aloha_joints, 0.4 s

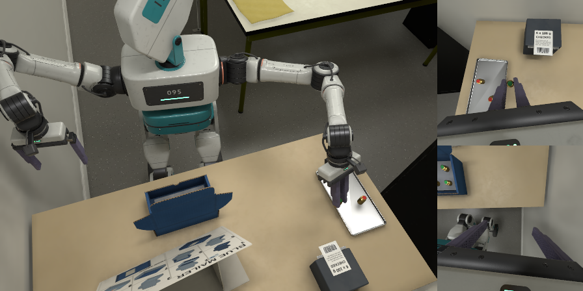R joints -7 123 30 105 -52 99 -151, 353 -366 205, 0 0 -100, 0 -100 0, 128. L joints 113 67 -100 86 -99 83 -138, 565 488 107, 39 18 -90, 40 -92 -1, 20. Torso joints 205. Base. Camera 913 22 1057, -54 10 -84, 15 99 2
[1.967, 1.166, -1.751, 1.495, -1.732, 1.442, -2.410, 0.16, -0.119, 2.152, 0.519, 1.832, -0.909, 1.729, -2.634, 1.00, 0.205, 0.000, 0.000, 0.000]

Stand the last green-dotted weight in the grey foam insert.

[2.002, 1.152, -1.746, 1.768, -1.688, 1.468, -2.274, 0.09, -0.119, 2.151, 0.519, 1.835, -0.911, 1.727, -2.633, 1.00, 0.205, 0.000, 0.000, 0.000]
